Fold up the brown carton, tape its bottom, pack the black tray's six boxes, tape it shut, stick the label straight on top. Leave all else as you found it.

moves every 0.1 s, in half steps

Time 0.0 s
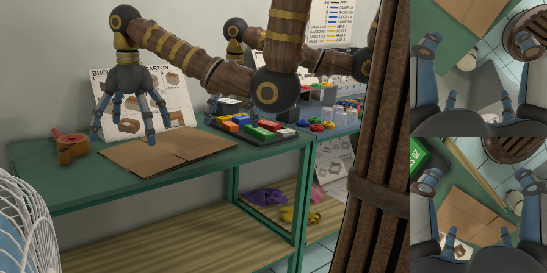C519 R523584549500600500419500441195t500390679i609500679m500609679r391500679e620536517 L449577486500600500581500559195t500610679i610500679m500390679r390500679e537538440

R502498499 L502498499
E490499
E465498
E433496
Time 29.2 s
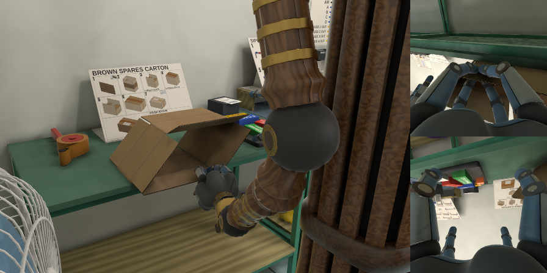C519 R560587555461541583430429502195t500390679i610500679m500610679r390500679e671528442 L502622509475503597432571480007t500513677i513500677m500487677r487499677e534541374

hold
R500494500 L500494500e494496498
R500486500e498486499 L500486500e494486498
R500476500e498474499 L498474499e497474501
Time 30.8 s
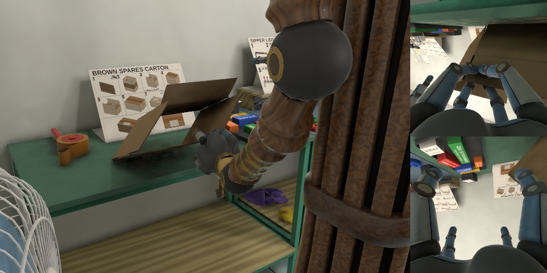C519 R560557556461541583430428502195t500390679i610500679m500610679r390500679e671500442 L502593509475504597432571480008t500513677i512500677m497486678r486499677e534513373

R500462500e498460499 L498462499e499462502
R498464499e498462499 L501462498i494497497m508511494r510503495e501462503
R498460499e500460500 L500458500t499496498i493497496m508511493r510502494e501460503
R500458500e500458500 L500458500t499495498m508512493r511502494e499460502
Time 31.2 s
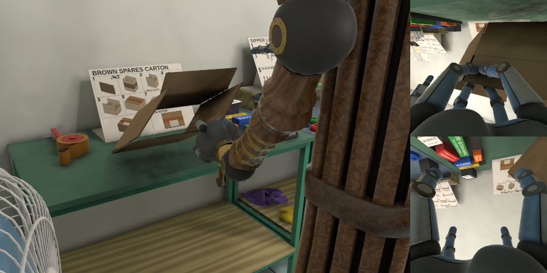C519 R560549556461541583430428502195t500390679i610500679m500610679r390500679e671492442 L502584509475504597432571480008t500513677i512500677m498486678r486499678e534504373

R501458498e500458500 L500458500t499495498i493496496e499460502
R501460498e500460500 L498460499e499460502
R498462499e500460500 L498462499t499496498i494496497r510502494e499462504
R498468499e496462499 L500468500503500502500t499497498i495496497m508510494r509502495e497464508
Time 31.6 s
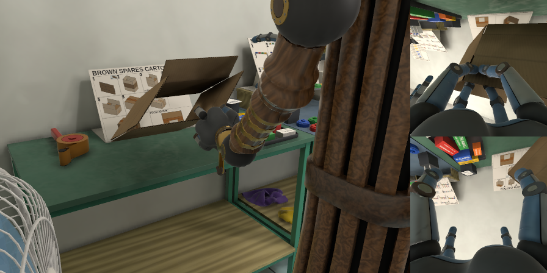C519 R560540555461541583430428502195t500390679i610500679m500610679r390500679e671482442 L501575509475504597432571480008t500513677i512500677m498486678r486499677e534495373

R498478499e496470499 L500478500t499497498m507510494e496472509
R500488500e497484501 L500488500t499498499i496496498m507509495e498484506
R500496500 Lt499497499i495496498m507510494
Lt499497498i494496497m508511493r510502494
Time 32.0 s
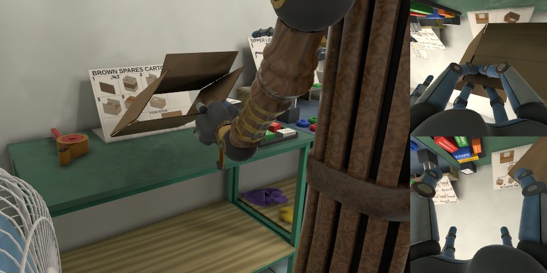C519 R560537556461541583430429502195t500390679i610500679m500610679r390500679e670478442 L502572509475503597432571480008t500513677i512500677m498486678r486499678e533491375

Lt499497498i495496497
Lt499497499i496496498m507510494r509502495
Lt499497499i495496498
Lt499496498i494496497m508512493r511502494 B504504503
